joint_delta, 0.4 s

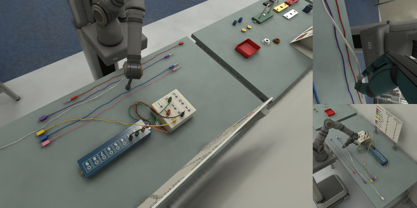R joints -19 38 -41 105 26 95 125, 336 -23 79, -5 54 -84, -99 -13 -2, 3, tips 12 29 104, 13 51 105, 6 38 53. Torso joints 579. Base. Camera 804 -329 747, -33 36 -87, 62 78 10

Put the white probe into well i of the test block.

R385458464457385484605497t500504499i500496499m500500500 B500500500
